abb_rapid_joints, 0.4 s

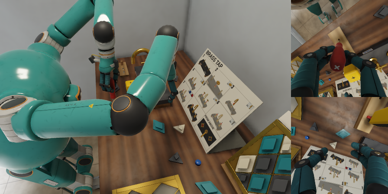R joints 116 55 -68 88 102 -102 -51, 525 -121 222, 0 0 -100, -38 93 0, 59, tips 0 -39 146, 12 37 146, -12 37 146. L joints 142 46 -88 116 -57 76 150, 327 -14 216, -2 -1 -100, 58 81 -2, 18, tips 0 18 145, 12 -19 146, -12 -17 146. Torso joints 423. Base. Camera 342 -656 692, 15 74 -65, 98 -21 -2
T_ROB_R: MoveAbsJ [115.9,54.5,-67.6,87.9,102.5,-101.8,-51.1], vmax, fine, tool0;
T_ROB_R: g_MoveTo 58.8;
T_ROB_R: Set_thumb [0.0,-38.9,145.7];
T_ROB_R: Set_index [11.5,37.1,146.3];
T_ROB_R: Set_middle [-11.5,36.9,146.1];
T_ROB_L: MoveAbsJ [142.4,45.5,-87.7,115.8,-57.2,76.3,149.5], vmax, fine, tool0;
T_ROB_L: g_MoveTo 18.0;
T_ROB_L: Set_thumb [0.0,17.5,144.8];
T_ROB_L: Set_index [11.5,-18.6,146.4];
T_ROB_L: Set_middle [-11.5,-16.6,146.0];
Set_torso [422.9];
Set_base [0.0,0.0,0.0];

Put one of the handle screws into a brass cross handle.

T_ROB_R: g_MoveTo 59.1;
T_ROB_R: Set_index [11.5,36.8,146.4];
T_ROB_R: Set_middle [-11.5,36.8,146.2];
T_ROB_L: MoveAbsJ [144.0,46.3,-86.0,113.7,-54.5,79.2,148.1], vmax, fine, tool0;
T_ROB_L: g_MoveTo 3.2;
T_ROB_L: Set_thumb [0.0,-8.3,131.8];
T_ROB_L: Set_index [11.5,4.3,137.4];
T_ROB_L: Set_middle [-11.5,2.1,138.1];
Set_base [0.0,-0.1,0.0];
